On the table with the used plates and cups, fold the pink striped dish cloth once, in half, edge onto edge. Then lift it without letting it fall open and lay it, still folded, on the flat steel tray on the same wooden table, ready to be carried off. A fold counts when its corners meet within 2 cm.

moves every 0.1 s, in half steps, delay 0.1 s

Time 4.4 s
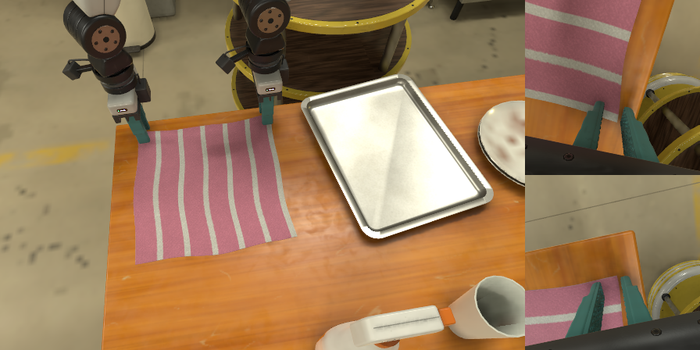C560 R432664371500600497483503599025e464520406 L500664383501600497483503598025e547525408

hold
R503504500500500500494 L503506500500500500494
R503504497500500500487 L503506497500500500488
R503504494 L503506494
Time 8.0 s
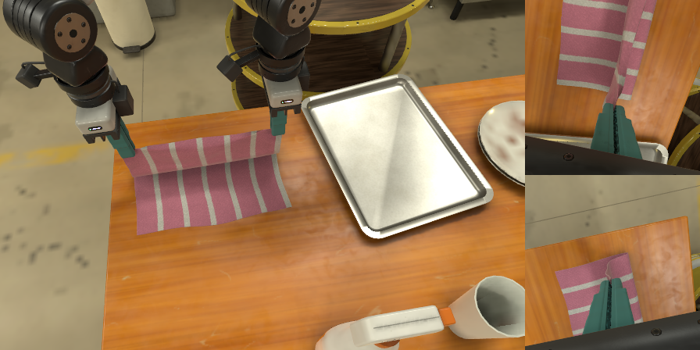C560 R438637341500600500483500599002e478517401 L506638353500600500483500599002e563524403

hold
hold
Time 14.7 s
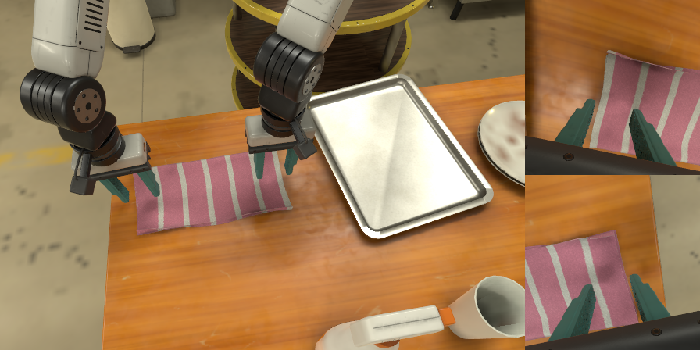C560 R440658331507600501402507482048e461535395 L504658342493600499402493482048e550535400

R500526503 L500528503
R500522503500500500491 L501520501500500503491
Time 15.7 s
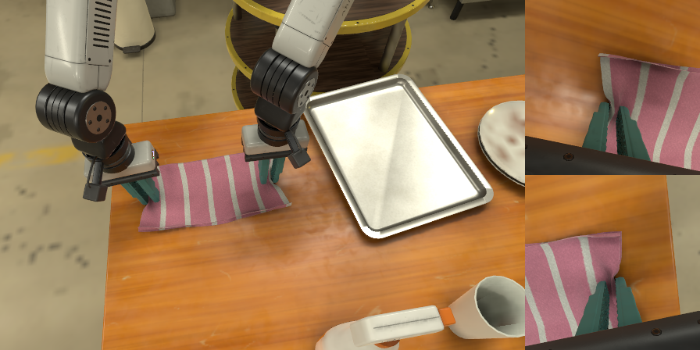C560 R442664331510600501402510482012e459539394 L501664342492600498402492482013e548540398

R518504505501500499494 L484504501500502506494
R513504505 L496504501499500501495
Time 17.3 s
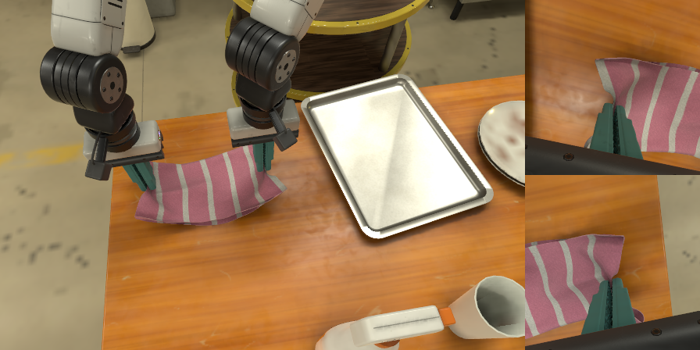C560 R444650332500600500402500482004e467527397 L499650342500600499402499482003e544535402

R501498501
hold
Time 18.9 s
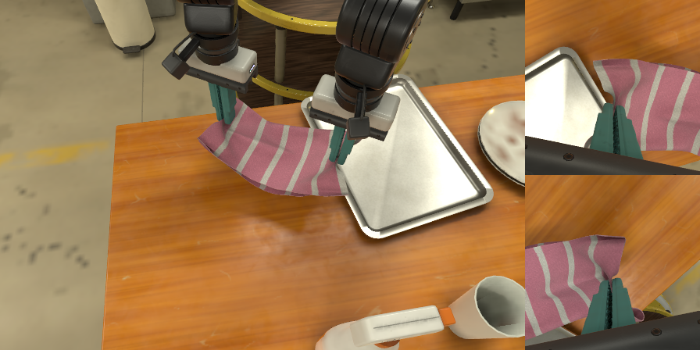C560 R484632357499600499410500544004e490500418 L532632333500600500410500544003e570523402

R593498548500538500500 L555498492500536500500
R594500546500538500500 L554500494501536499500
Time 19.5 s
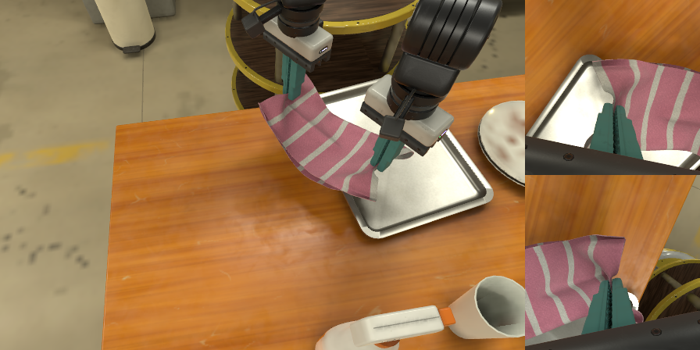C560 R515632371499600500436500577004e505495425 L549632330500600500436500577003e582523401

R599510539500536497500 L544508497500536500500
R598514538499536499500 L543514499500536500500
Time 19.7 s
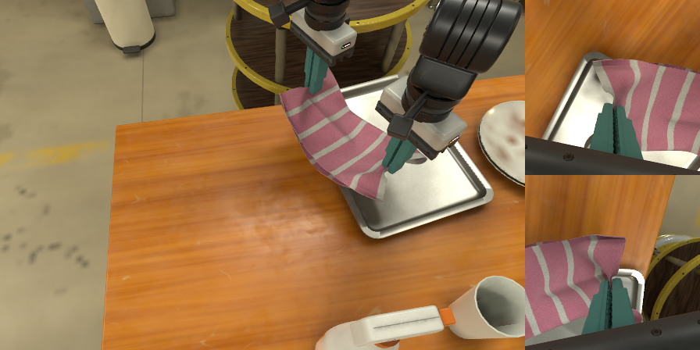C560 R526633375499600500447500585004e511494426 L554633330500600500447500585003e587524400

R594516533500534500500 L542518502500532500500
R575516526500528500500 L534516504499526501500
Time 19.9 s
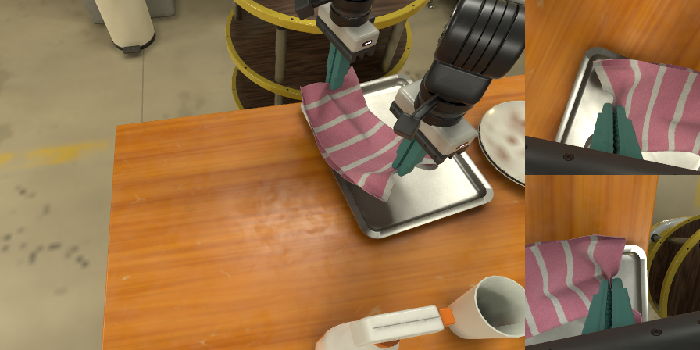C560 R534634378499600500455500589003e517494427 L558634329500600501456500590003e591525400

R553510516499520499500 L522510504499518501500
R528504510 L508504503499510499500
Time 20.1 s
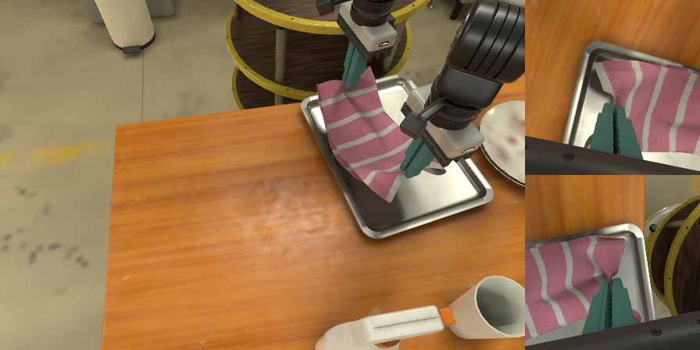C560 R543636381499600500465500594003e524495427 L562636329500600500465500594003e594526400

L501500501
hold
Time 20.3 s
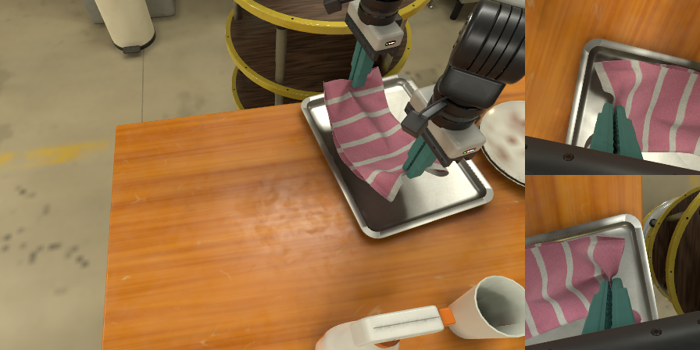C560 R546637382499600499469500595003e526496427 L563637329500600500469500595003e595526400

hold
hold
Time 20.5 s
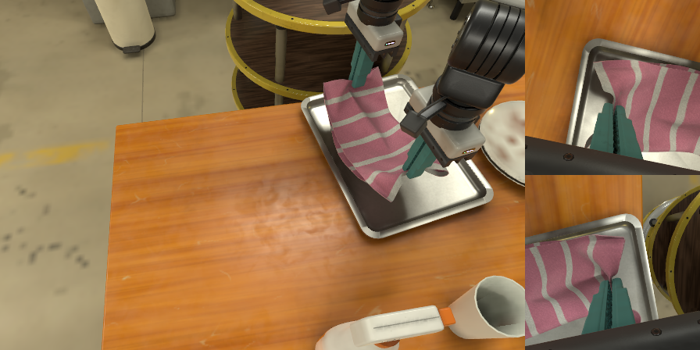C560 R546637382500600499469500595003e526496427 L563637329500600500469500595003e595526400

hold
R497500503
R496500501500502500500 L497498503
hold
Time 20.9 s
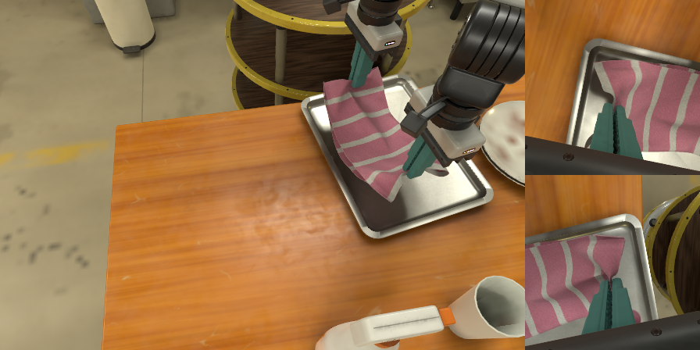C560 R546637382500600499469500595003e526496427 L563637329500600500469500595003e595526400

hold
hold
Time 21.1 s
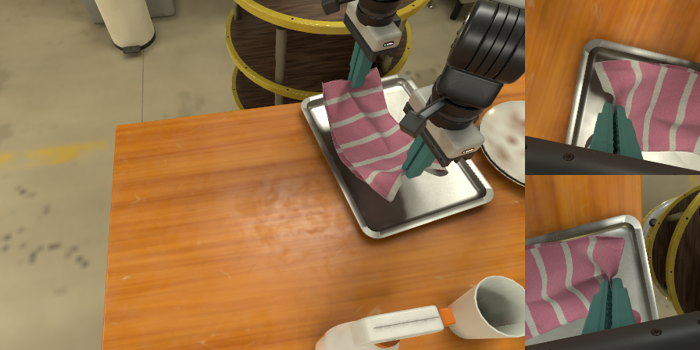C560 R546637382500600500470500595003e526496427 L563637329500600500469500595003e594526400

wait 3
R508516506 L510516505
R518536508 L518536508
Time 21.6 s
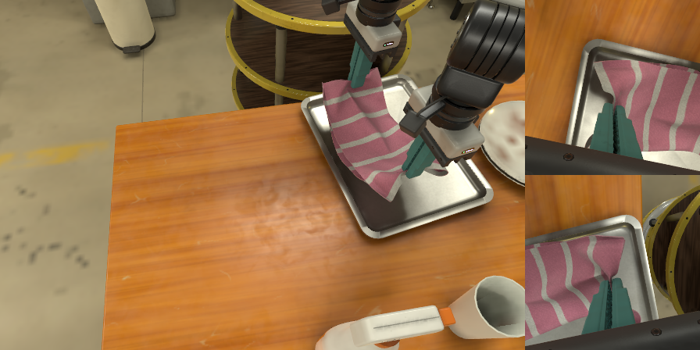C560 R546637382500600499470500595003e526496427 L563637329500600500469500595003e594526400

R525550509 L525550509
R526556511 L528554512
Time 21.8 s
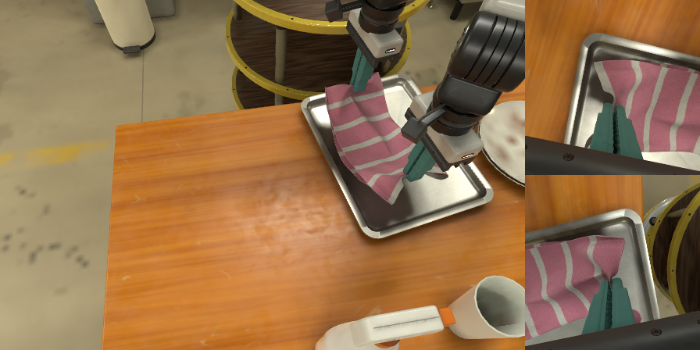C560 R548643383499600500470500595003e529498425 L565642330500600500469500595003e595527399

R526554511 L528554512
R525550509 L526550511
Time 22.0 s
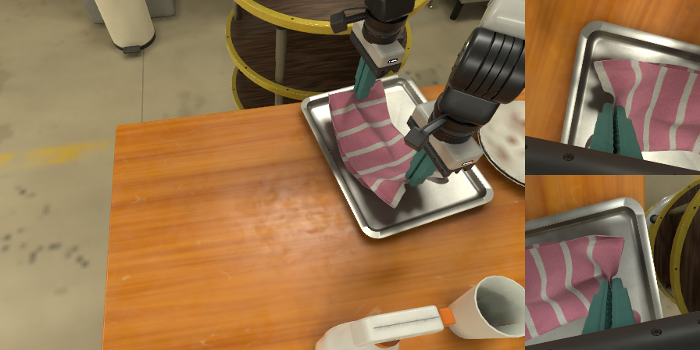C560 R551647383499600500470500595003e534501421 L568647331500600500469500595003e597529398

R524544511 L524544511
R522538509 L522538509
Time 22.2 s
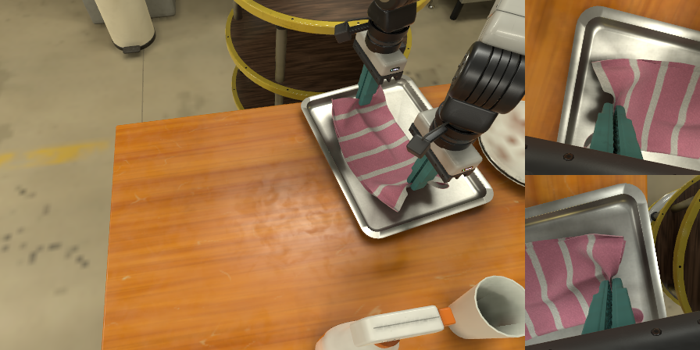C560 R554654384499600500470500595003e538505417 L571654332500600500469500595003e598531397

R521528508 L519530509
R517522506500498500515 L518522508500500500515
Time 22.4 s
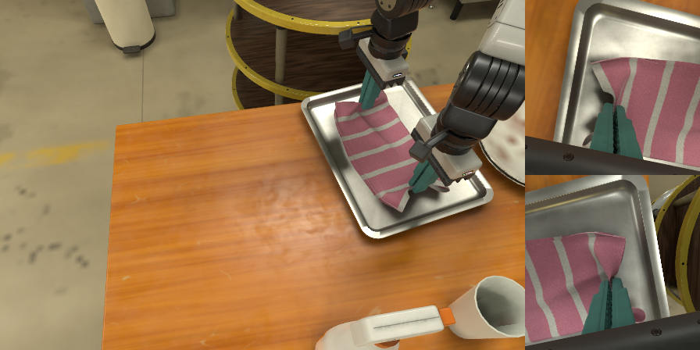C560 R556658385499600500470500595003e541508415 L574658333500600500469500595003e599533396

R508510506 L510508505
R501498504501500499531 L503498503500500500531
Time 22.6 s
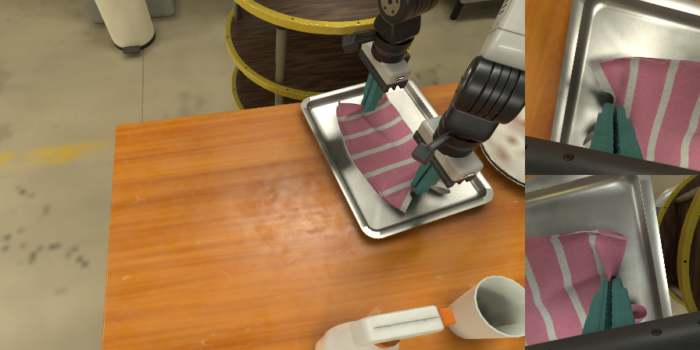C560 R558661386499600500469500595003e544510414 L576660334500600500469500595003e600534395

R500492503 L499492501
R499492501 L499492501
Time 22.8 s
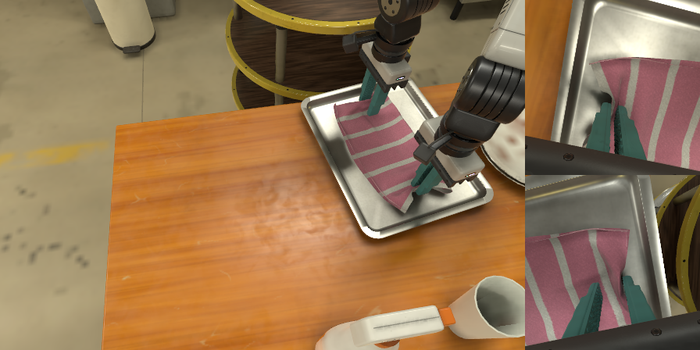C560 R558660386500600500469500595034e544510414 L576660334500600500469500595018e601534396

L499494501
hold
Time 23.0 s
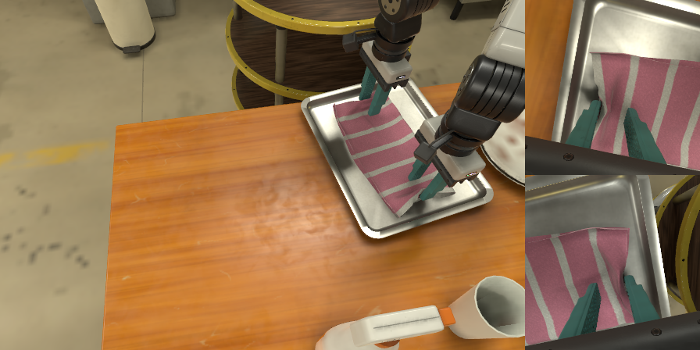C560 R558659386500600500469500595034e543509414 L576659334500600500469500595034e601534396

hold
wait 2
R500476500 L499474501
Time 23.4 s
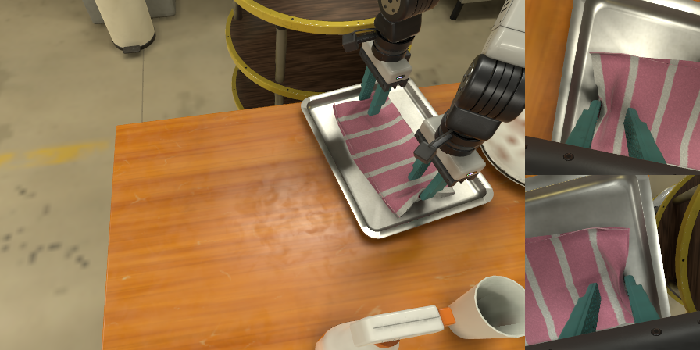C560 R558659386500600500469500595034e543509414 L576659334500600500469500595034e601534396

R499450501 L499450501
R496432501 L496432501
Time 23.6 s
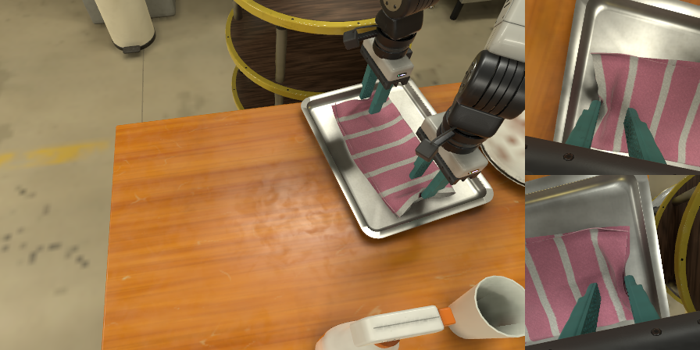C560 R558658386500600500469500595034e542508415 L576658334500600500469500595034e601532397

R489426500499500501518 L489426500500500500518
R475418493 L475418493
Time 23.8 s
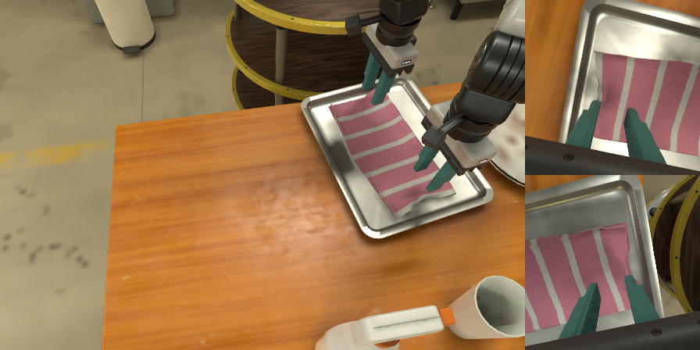C560 R558648386500600500469500595034e539503420 L575648333500600500469500595034e601529399

R464416490500500500525 L464414490500500500526
R466430490 L464428490
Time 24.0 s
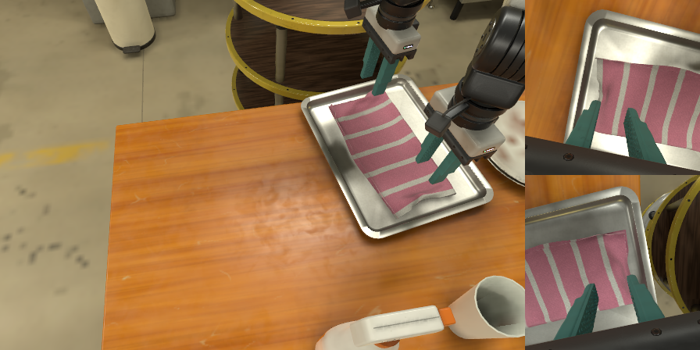C560 R556642385500600500469500595041e534498426 L573642333500600499469500595034e600525402

R473452495 L475452493
R486476497 L487476498
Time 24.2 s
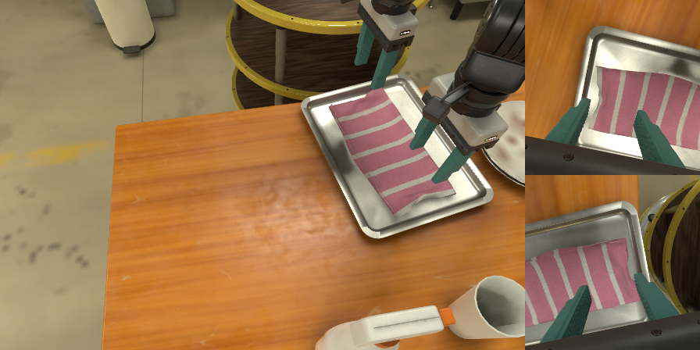C560 R552634384500600500469501595059e528494431 L569633331500600499469501595060e598522403

R494492500 L496492501
hold
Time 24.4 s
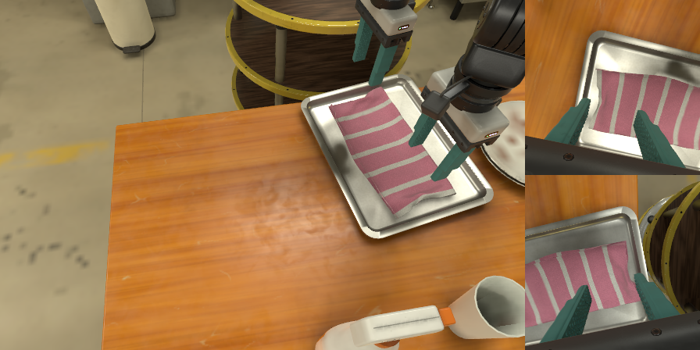C560 R550631383500600500469500595059e525493433 L567630331500600500469500595060e597521404

hold
hold
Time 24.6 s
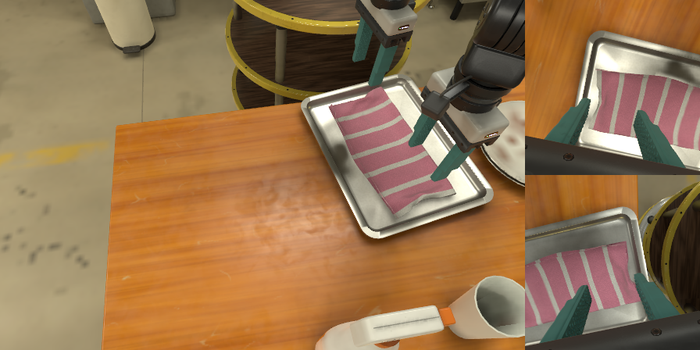C560 R550631383500600500469500595059e525493433 L567630331500600500469500595060e597521404

hold
hold
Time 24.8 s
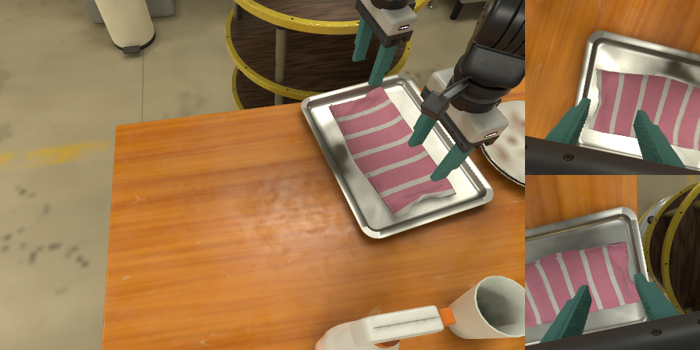C560 R550631383500600500469500595059e526493433 L567630331500600500469500595060e597521404

hold
hold
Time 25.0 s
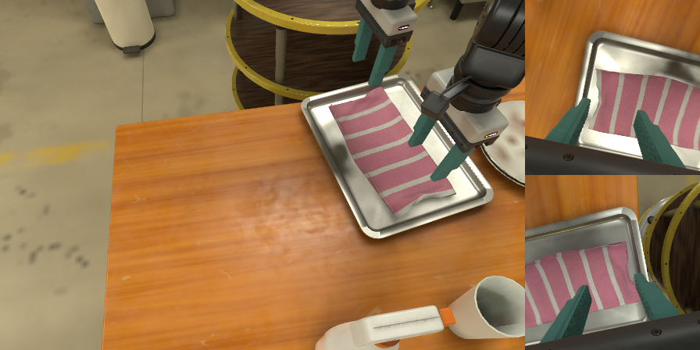C560 R550631383500600500469500595059e526493433 L567630331500600500469500595060e597521404

hold
